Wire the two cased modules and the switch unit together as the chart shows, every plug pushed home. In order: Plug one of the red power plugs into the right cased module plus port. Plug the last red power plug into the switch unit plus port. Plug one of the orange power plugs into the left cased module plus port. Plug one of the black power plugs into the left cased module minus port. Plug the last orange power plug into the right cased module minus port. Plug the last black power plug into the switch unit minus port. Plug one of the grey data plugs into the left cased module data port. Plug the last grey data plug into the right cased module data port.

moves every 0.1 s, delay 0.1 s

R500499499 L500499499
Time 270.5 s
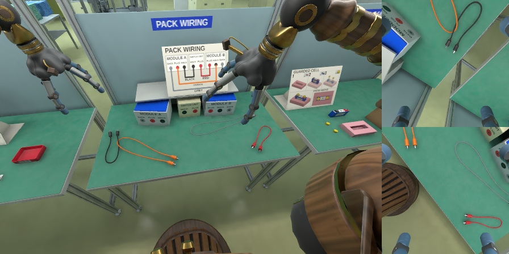C550 R537588360473594521592519535195t500390679i609500679m500609679r391500679e650552311 L374599381512599511498511401195t500610679i610500679m500390679r390500679e337564279 E489549

B500495499
B501483497
R503500499 L503499499 B503469494
B503458492
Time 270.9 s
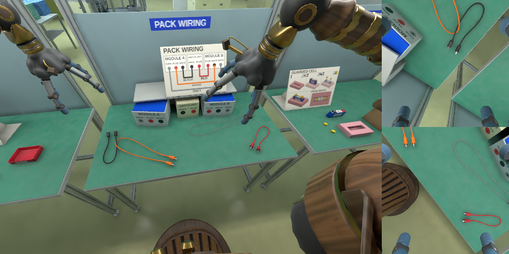C549 R538587360474594521592518535195t500390679i609500679m500609679r391500679e653552312 L375599382513599511498512401195t500610679i610500679m500390679r390500679e340564280 E489549

B503452491
B504453491
B503461492
B502474495
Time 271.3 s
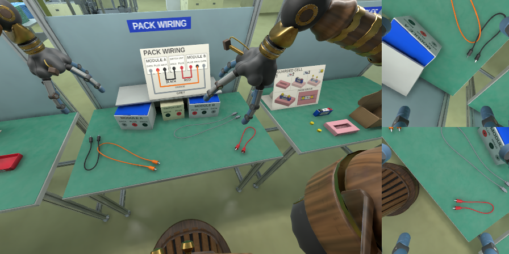C550 R537588360472594520592520535195t500390679i609500679m500609679r391500679e645553310 L374598381511599511498511401195t500610679i610500679m500390679r390500679e332564278 E489549

hold
hold
hold
hold
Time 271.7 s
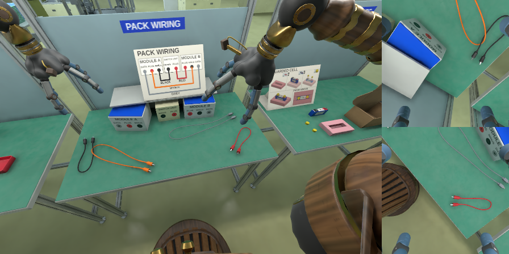C550 R536587360473594520592519535195t500390679i609500679m500609679r391500679e649552312 L373599381512599511498511401195t500610679i610500679m500390679r390500679e336564279 E489549

hold
hold
hold
hold
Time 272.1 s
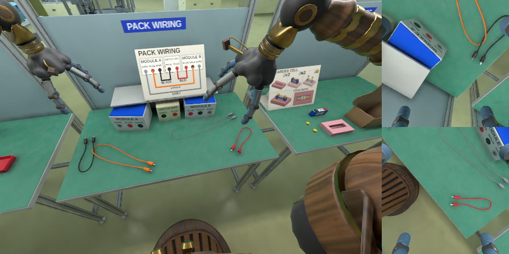C550 R537588360472594520592519535195t500390679i609500679m500609679r391500679e649552311 L374598381512599511498511401195t500610679i610500679m500390679r390500679e336564279 E489549

hold
hold
hold
R501495499e499496502 L501495499e502496503
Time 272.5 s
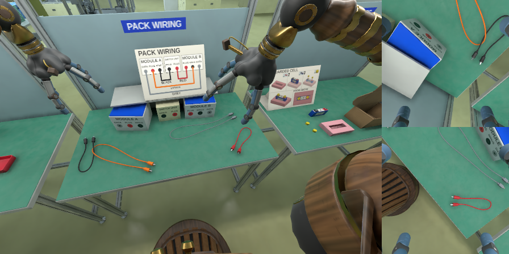C550 R537588360473594520592519535195t500390679i609500679m500609679r391500679e650552311 L374599381512599511498511401195t500610679i610500679m500390679r390500679e337564279 E489549

R501488499e499490502 L502488499e501489504
R501481499e499483503 L501480499e502483504
R501476498e498479503 L500475498e502478504
R500475498e498478503 L500474498e502478504
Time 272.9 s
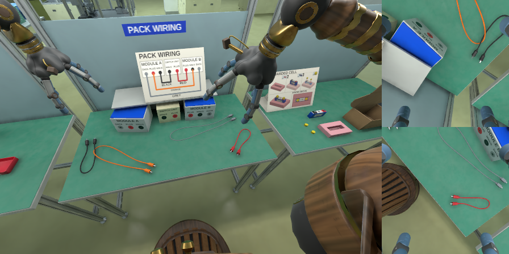C550 R537587360473594520592519535195t500390679i609500679m500609679r391500679e650553311 L374598381512599511498511401195t500610679i610500679m500390679r390500679e337565279 E489549

R500476499e498479503 L500476498e502479504
R500479499e498480503 L500479499e502480503
R500481499e499482502 L500481499e501481504
R501482499e499483502 L501482499e501483503
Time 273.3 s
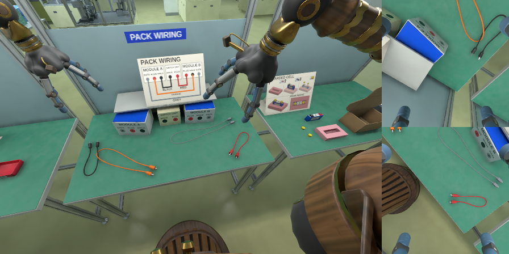C550 R537586360473594520592519535195t500390679i609500679m500609679r391500679e649552311 L374597381512599511498511401195t500610679i610500679m500390679r390500679e337564280 E489549

R501482498e499483502 L501482499e501483503
R500481498e499482502 L500481498e501482503
R500483499e499483503 L500482498e501483503
R500488499e500486503 L500487498e501485502
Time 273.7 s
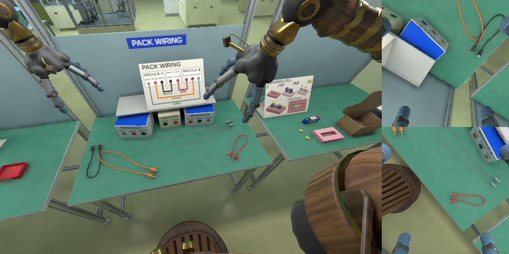C550 R537586360473594521592519535195t500390679i609500679m500609679r391500679e649552311 L374597381512599511498511401195t500610679i610500679m500390679r390500679e337564279 E489549

R500494498 L501494499
hold
hold
L500498499
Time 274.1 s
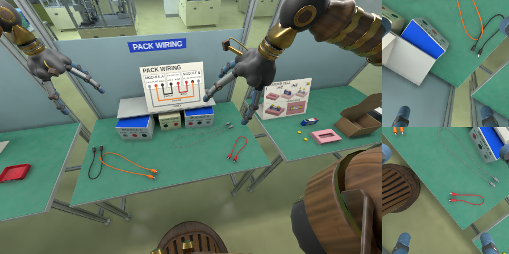C550 R537588360473594520592519535195t500390679i609500679m500609679r391500679e650553311 L374599381512599511498511401195t500610679i610500679m500390679r390500679e337564279 E489549

hold
Rt500500498i498500499m500498499r502500499
Rt500517505i481500505m500481505r519500505
Rt500530508i481500505m500481505r519500505
Rt500530507i481500504m500481504r519500504
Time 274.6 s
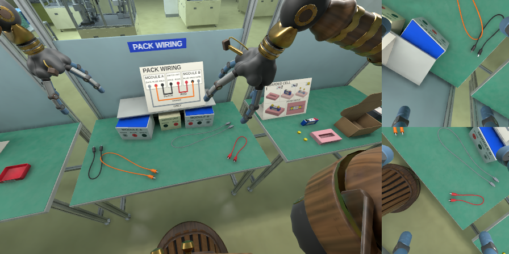C550 R537588360473594521592519535172t500405683i596500682m500596682r404500682e650552311 L374599381512599511498511401195t500610679i610500679m500390679r390500679e337564279 E489549

Rt500531504i481500503m500481503r519500503
Rt500536498i481500502m500481502r519500502
Rt500538494i481500501m500481501r519500501
Rt500537490i481500500m500481500r519500500
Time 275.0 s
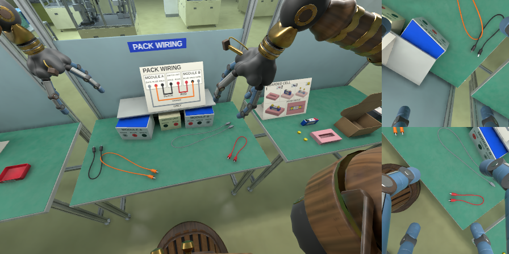C550 R537588360473594520592519535105t500449684i575500685m500575685r425500685e650552311 L374599381512599511498511401195t500610679i610500679m500390679r390500679e337564279 E489549

Rt500535485i481500499m500481499r519500499
Rt500531484i481500498m500481498r519500498
Rt500525486i483500498m500481497r517500498
Rt500520489i485500498m500482496r515500498
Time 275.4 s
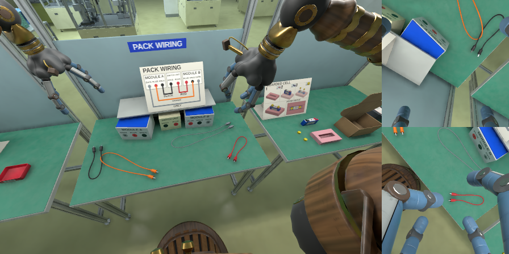C550 R537588360473594520592519535049t500486668i555500684m500555684r445500684e650552311 L374599381512599511498511401195t500610679i610500679m500390679r390500679e337564279 E489549

Rt500518490i487500498m500482495r513500498
Rt500517489i487500498m500482494r513500498
Rt500518483i488500498m500483493r512500498
R501499498t500519477i488500498m500483493r512500498
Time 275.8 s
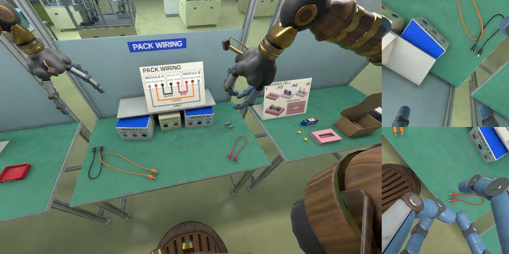C550 R537588360473594520592519535000t500512652i537500681m500531677r463500681e650552311 L374599381512599511498511401195t500610679i610500679m500390679r390500679e337564279 E489549

R502499497t500518479i488500498m500484492r512500498
Rt500515479m500484491
Rt500509484m500485490
R500499499m500486490
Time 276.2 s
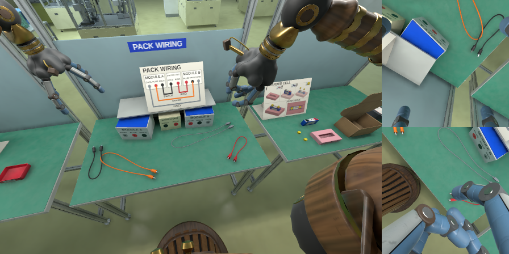C550 R537588359473594521592519535000t500531629i526500679m500514668r474500679e650553310 L374599381512599511498511401195t500610679i610500679m500390679r390500679e337564279 E489549

Rt500501495m500488493
Rm500490496
Rm500487488
Rm500487488
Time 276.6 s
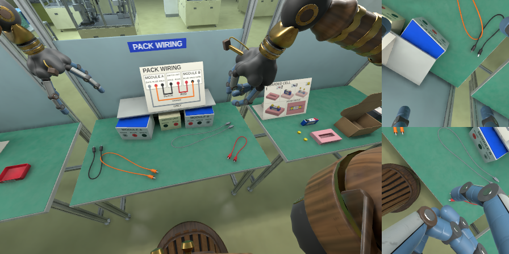C550 R537588359473594520592519535000t500533621i525500679m500502661r475500679e650553311 L374599381512599511498511401195t500610679i610500679m500390679r390500679e337564279 E489549

Rt500501501m500488488
Rm500489487
Rm500489487
Rm500489487
Rm500490487
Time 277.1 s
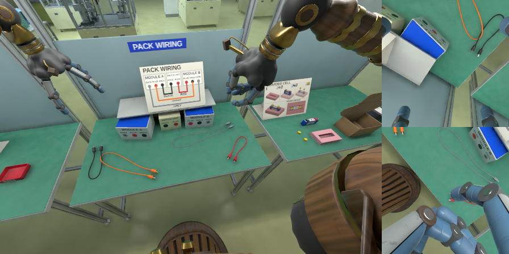C550 R537588359473594520592519535000t500533618i525500679m500495651r475500679e650553311 L374599381512599511498511401195t500610679i610500679m500390679r390500679e337564279 E489549

Rm500490487
Rt500501502m500490487
Rm500490487
Rm500491487
Rt500501503m500491487 Lt500499500i497500500m500503500r503500500
Rt500501504m500491487 Lt500494501i491500502m500509502r509500502
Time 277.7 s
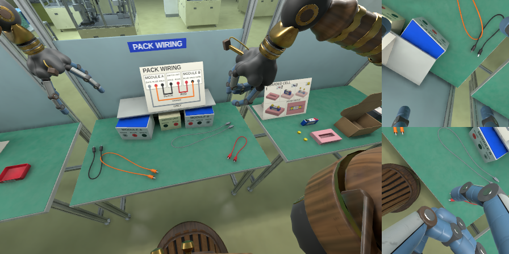C550 R537588359473594520592519535000t500533617i525500679m500493643r475500679e650553311 L374599381512599511498511401195t500610679i609500679m500391679r391500679e337564279 E489549

Rt500501505m500491487 Lt500470508i481500505m500519505r519500505
Rm500491487 Lt500470508i481500505m500519505r519500505
Rm500492487 Lt500470506i481500504m500519504r519500504
Rm500492487 Lt500466501i481500503m500519503r519500503
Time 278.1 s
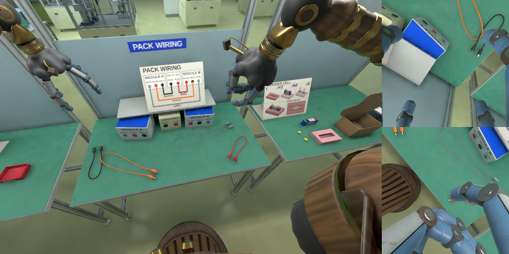C550 R537588359473594520592519535000t500534616i525500679m500493641r475500679e650553311 L374599381512599511498511401148t500579687i589500684m500411684r411500684e337564279 E489549

Rt500500505 Lt500462496i481500502m500519502r519500502
Rt500499505m500492488 Lt500462492i481500501m500519501r519500501
Lt500464487i481500500m500519500r519500500
Rt500500505m500492489 Lt500466483i481500499m500519499r519500499
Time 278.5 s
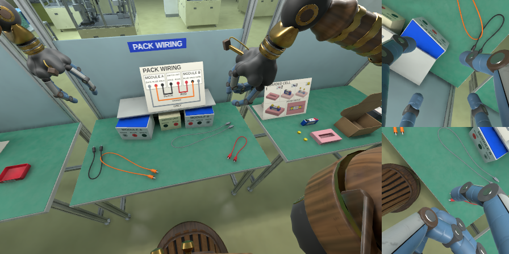C550 R537588359473594520592519535000t500534616i525500679m500493639r475500679e650553311 L374599381512599511498511401087t500538682i569500686m500431686r431500686e337564279 E489549

Rt500500506 Lt500471483i481500498m500519498r519500498
Lt500477486i481500497m500519497r519500497
Lt500481488i483500497m500519496r517500497
Lt500483489i485500497m500518495r515500497
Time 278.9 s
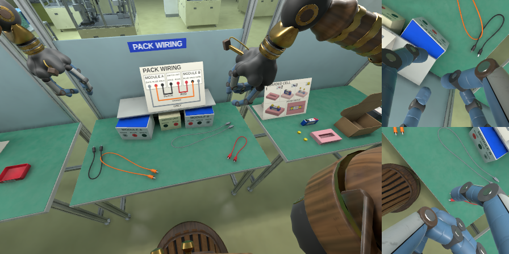C550 R537588359473594520592519535000t500535615i525500679m500493639r475500679e650553311 L374599381512599511498511401029t500502662i547500683m500453683r453500683e337564279 E489549

Lt500482483i486500498m500518494r514500498
Rt500500505 Lt500481477i487500497m500517493r513500497
L501498498t500482478i489500497m500517492r511500497
Rt500499505 L502498497t500485479m500516492
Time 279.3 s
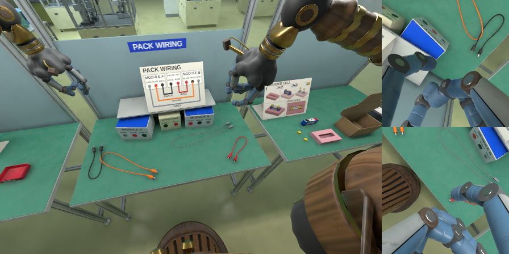C550 R537588359473594520592519535000t500535616i525500679m500493639r475500679e650553311 L374599381512599511498511401000t500475637i529500680m500477675r471500680e337564279 E489549

Lt500491484i496500499m500516491r504500499
Rt500500506 Lt500495489m500515490
Rm500492489 Lm500515489
Lm500508499
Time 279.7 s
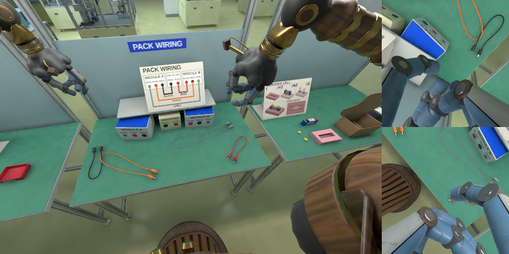C550 R537588359473594520592519535000t500535615i525500679m500493639r475500679e650553311 L374598381512599511498511401000t500466621i525500679m500493665r475500679e336564279 E489549

Lm500513488
Lt500500501m500513488
Lm500513488
Rt500499505 Lm500512487
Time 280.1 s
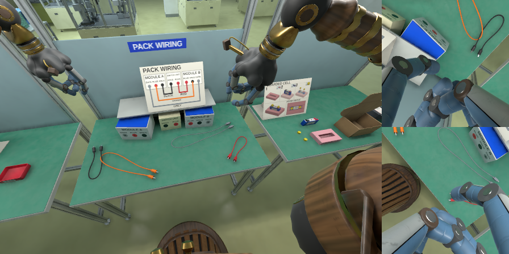C550 R537588359473594520592519535000t500535616i525500679m500493640r475500679e650553311 L374599381512599511498511401000t500466619i525500679m500502658r475500679e336564279 E489549

Lt500499503m500512487
hold
Rt500500506 Lm500511487
Lm500511487
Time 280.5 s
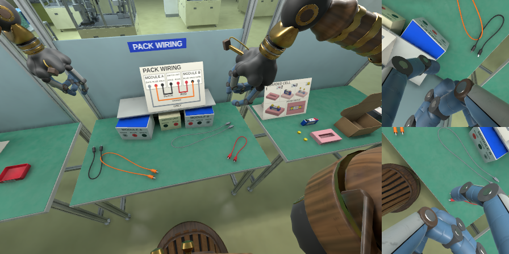C550 R537588359473594520592519535000t500535615i525500679m500493639r475500679e650553311 L374598381512599511498511401000t500467618i525500679m500505652r475500679e336564279 E489549

Lt500499503m500511487
Lt500499502m500510487
Lm500510487
Lt500499503m500510487
R501500498501499500500t500499505 L500501497501500500500t500499504m500509487
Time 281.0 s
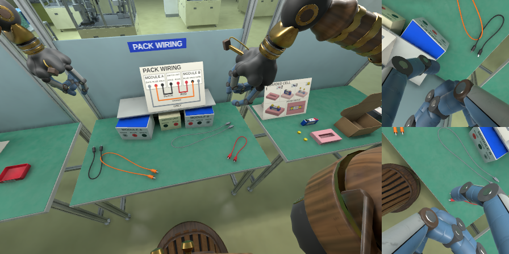C550 R537588359473594520592519535000t500535616i525500679m500493640r475500679e650553311 L374598381512599511498511401000t500467617i525500679m500507646r475500679e336564279 E489549

R503500497503496500500 L502507491504502500500t500499505m500509487
R505502497504493499500 L505515485507503499500m500509486
R506506501506488497500t500500506 L508525482510504499500m500509486
R506509505509485497500 L508535482513505499500e488539466
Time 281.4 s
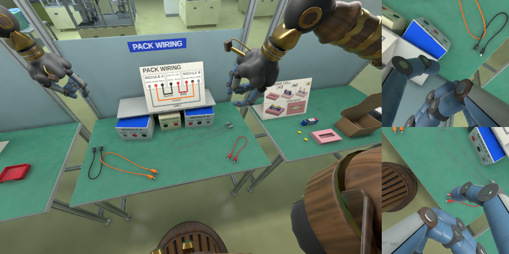C550 R539589359472593523589516543000t500534615i525500679m500493639r475500679e651557309 L376604377513598518495519402000t500466616i525500679m500507642r475500679e332573270 E489549

R506511508509484497500 L508541483514506499500t500500505m500509487
R507512509509485496500 L509543483515506499500t500500504
R507512509509485495500m500492489 L510543483515505499500
R507512508509484495500e504516495 L510542482515504500500t500500505m500509487e503554454
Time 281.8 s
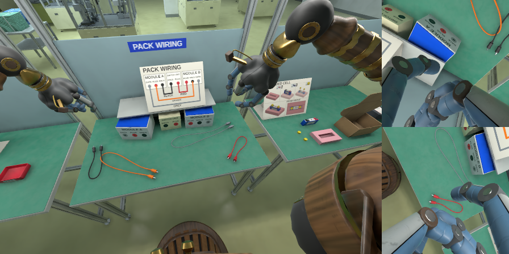C550 R542594364471591528576504565000t500535616i525500679m500493640r475500679e653566308 L380622371516591538487540409000t500466616i525500679m500507641r475500679e330595252 E489549

R507512508510484496500t500499505 L508539482514504500500t500500506m500508487e507549455
R508512508510485496500 L506534483512504499500m500508487
R508513508510485495500 L504527485510503499500m500508488
R507514509510485495500t500500506 L503520489508503499500
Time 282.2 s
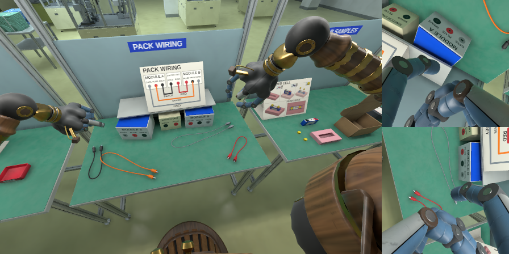C550 R545599369469589534557489581000t500534615i525500679m500493639r475500679e655575304 L383638365519582554482557420000t500465615i525500679m500507639r475500679e334616233 E489549

R507515510510485495500 L502511494504502500500
R507516510510486495500 Lt500501505
R507516510510486495500e503518489 Lm500508488
R506517510510485495500e503518488
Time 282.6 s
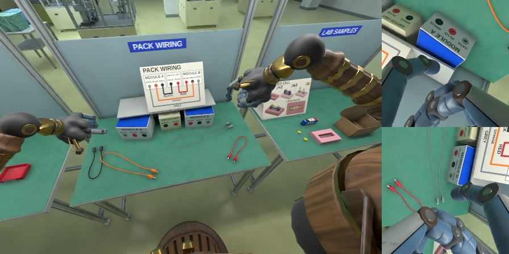C550 R547606374467586540536472589000t500535615i525500679m500493639r475500679e657584300 L384642363520579558480561424000t500466616i525500679m500507640r475500679e336620229 E489549

R506519509510485495500
R505520509510486495500t500499505 Lt500500506m500508488
R505522510511486495500
R504524510511486495500
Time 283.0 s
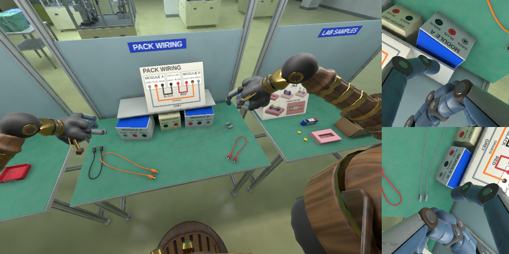C550 R549614378464582544515459590000t500535615i525500679m500493640r475500679e657592295 L384643363520579558481561423000t500466615i525500679m500507639r475500679e336620229 E489549

R503526508511486495500t500500506m500492488
R502528507511486495500t500500507e500522484
R501529506511486495500
R501529505511486495500 Lt500501505
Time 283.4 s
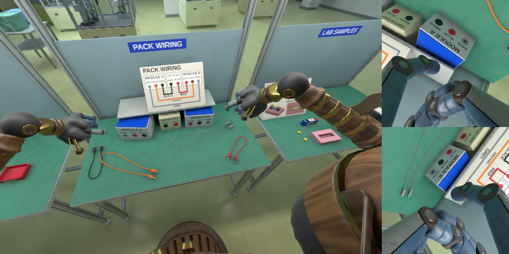C550 R550626383460577549491444582000t500535615i525500679m500492639r475500679e657603288 L384642363520579558481561423000t500465616i525500679m500507640r475500679e336620229 E489549

R500527503511487495500
R499524501510489495500t500499506
R499519500508491495500t500499505m500492488 Lt500500506
R499513499506493496500
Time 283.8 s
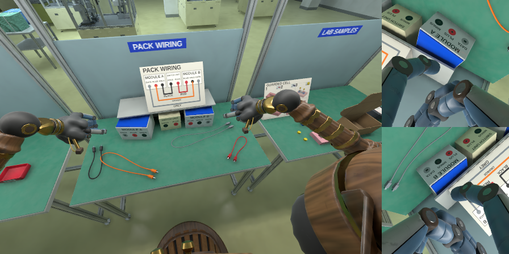C550 R550638385455572553471433568000t500535615i525500679m500493640r475500679e656612280 L384642363520579558481561423000t500466615i525500679m500507639r475500679e336620229 E489549

R499507499
Rt500500506
Rt500500507
hold
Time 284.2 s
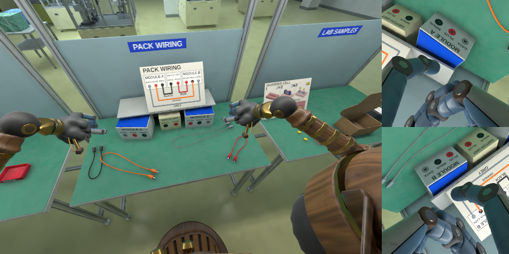C549 R549642386454571554465430562000t500534615i525500679m500492639r475500679e656614279 L384642363520579558481561423000t500465615i525500679m500507639r475500679e336620229 E489549

Lt500501505 E503502
E517511
Rt500499506 E537522
Rt500499505 Lt500500506 E548529
E539523
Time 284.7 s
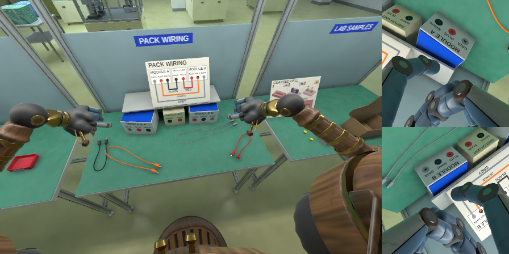C553 R563641381460571557471430566000t500535615i525500679m500493639r475500679e660613264 L396641374526579556474561425000t500466615i525500679m500507639r475500679e336619245 E494552

hold
Rt500500507 Lt500500507
hold
Lt500501505
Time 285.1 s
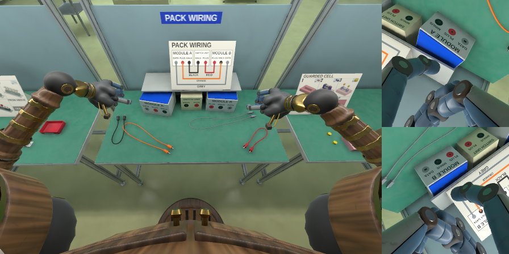C556 R579640374466571561478431568000t500535615i525500679m500493639r475500679e662612248 L412640384531579553466561429000t500465615i525500679m500507640r475500679e339618263 E500556

hold
Rm500492489
R501499499500499500500t500499506 Lt500500506
R504504502500494501500t500499505e503493499 L509502497
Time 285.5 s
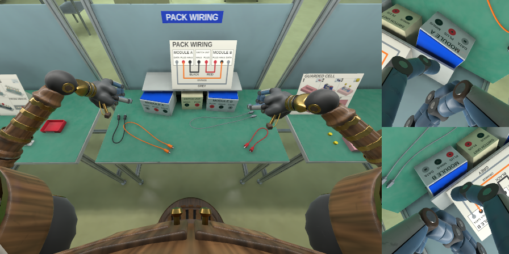C556 R579639374466571561477431568000t500535615i525500679m500493640r475500679e662611247 L412640384531579553466561429000t500465615i525500679m500507639r475500679e339618263 E500556

R507510506500487503500 L522506495501501500500
R510513508499483505500t500499506 L535510494501502500500
R512513509499482505500 L543512493501502500500t500501507e510511517
R511512510500482504500t500500507 L547514492501502500500e511511519
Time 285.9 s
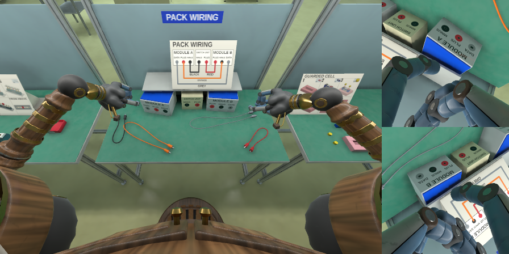C556 R582645377449570550466430562000t500534615i525500679m500492639r475500679e664608248 L426644382533578553464562430000t500465615i525500679m500507639r475500679e342622267 E500556

R510512510500482504500 L548514491501502500500t500501505
R509512509499482504500 L548514491500502500500
R508512509499482504500 L548515491500503500500
R508513509500482504500t500499506 L549515491501503499500t500500506
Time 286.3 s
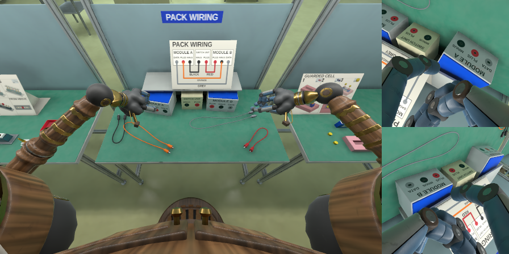C556 R586651381433566533455428552000t500535615i525500679m500493640r475500679e661612257 L448651379534578552461562432000t500466615i525500679m500507639r475500679e349629277 E500556

R508513509500483504500t500499505 L548515491501502499500e522517523
R508513509499483504500 L548515491501502500500t500500507e523514525
R508512510499482504500 L548515491501503500500e526516525
R507512510500482504500t500500507 L548515491501503500500e528517523
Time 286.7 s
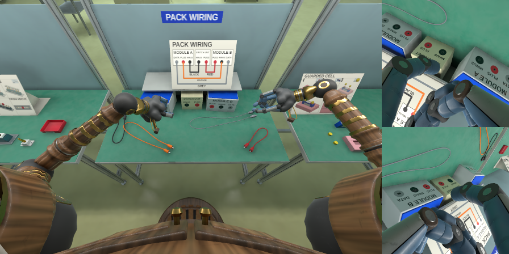C556 R589656384423562516448425541000t500534615i525500679m500492639r475500679e658615267 L467657376536578552460563434000t500465615i525500679m500507639r475500679e356635285 E500556

R507513510500483503500m500492488 L548516491501502499500e530517523
R507513509499484502500 L548515491501502499500t500501505e531516522
R507513509499486502500 L547515491501503500500
R505508506500492501500 L547515491501503500500
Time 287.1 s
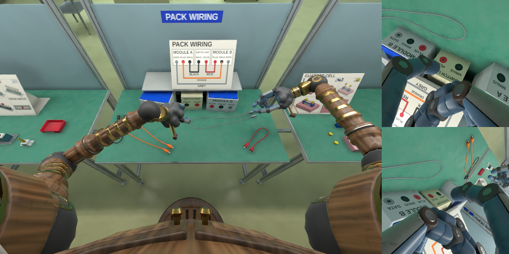C556 R592662388418557494444422527000t500535615i525500679m500493639r475500679e652615285 L489664372538577551457564436000t500465615i525500679m500507639r475500679e369642295 E500556

Rt500499506 L547516491501502499500t500500506
R499499498500500499500t500499505m500492488 L547515490501502499500e535513516
L548515490502503500500t500500507e536510517
Rt500500506 L547516492502503500500e537510515
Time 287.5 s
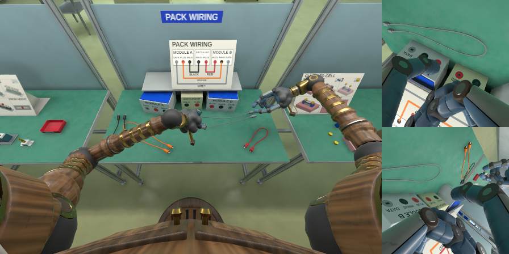C556 R593664389418556491444421524000t500534615i525500679m500492639r475500679e649614291 L513673368540577550454564439000t500465615i525500679m500507639r475500679e389650305 E500556

L547517492501502499500e537510513
Rt500500507 L547516492501502499500
L547516492501503499500t500501506
L546516492t500501505e538506509
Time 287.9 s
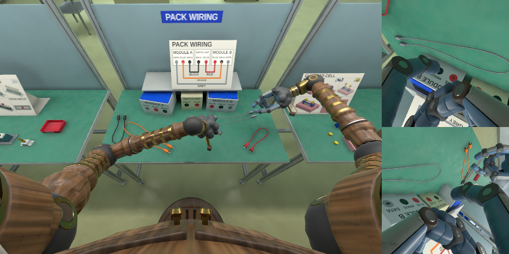C556 R593664389418556491443421524000t500535615i525500679m500492639r475500679e649614291 L532680365542576549453565440000t500465615i525500679m500507639r475500679e402653309 E500556

L546517491502502499500e538504509
Rt500499506 L547517491502503499500t500501506e538503508
Rt500499505 L546517492501503499500t500500507e538502508
L546518493501502499500e539500507
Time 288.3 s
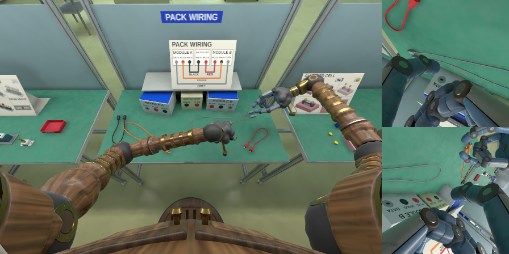C556 R593664389418556491443421524000t500535615i525500679m500493639r475500679e648614291 L556689361544576549450565443000t500465615i525500679m500507639r475500679e424655314 E500556

Rt500499506 L546518493501503499500e539499506
Rt500500507 L545518492501503499500e538498505
L543518493502502498500e537497504
L538518494502502499500t500501506e533496502
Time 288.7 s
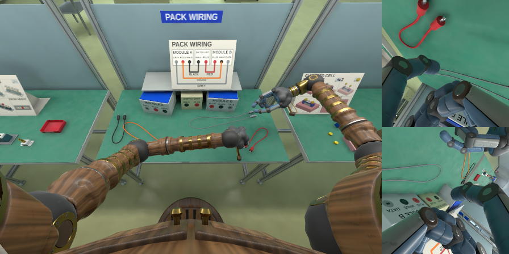C556 R593663389418556491443421525000t500535615i525500679m500492639r475500679e648614291 L574697359545575548448566445000t500465615i525500679m500507639r475500679e437654316 E500556

L532517495501502499500t500501505e529496501
L524516496e522497500
Rt500499506 L517515497500501499500t500501506
L509509499t500500507
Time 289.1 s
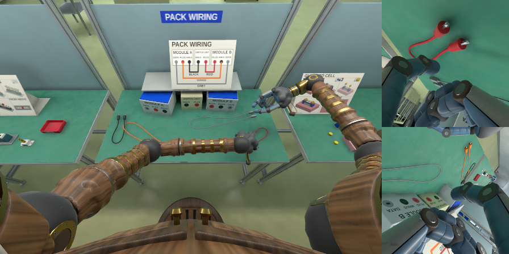C556 R593664389418556491443421524000t500535615i525500679m500493639r475500679e648614291 L589706356546575548447566447000t500465615i525500679m500507639r475500679e452653316 E500556

L502502500501501499500
hold
hold
Rt500500507 Lt500501507
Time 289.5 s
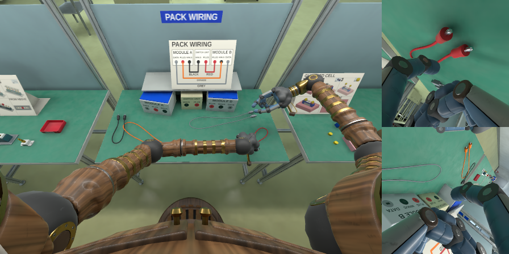C556 R593663389418556491443421524000t500535615i525500679m500492639r475500679e648614291 L590707356547574548447567448000t500465615i525500679m500507639r475500679e452653315 E500556

Lt500501506
Lt500501505
Rt500499507 L498499500
Rt500499506 Lt500501506
Lt500500507
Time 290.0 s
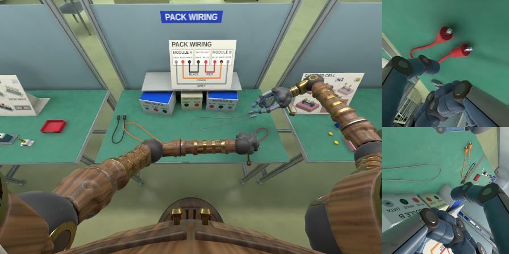C556 R593664389418556491443421525000t500535615i525500679m500493639r475500679e648614291 L589707357547574548447567448000t500465615i525500679m500507639r475500679e452653315 E500556

hold
hold
L493507493500501500500
Rt500500507 L487516487t500501507
L488521488499501500500t500501506
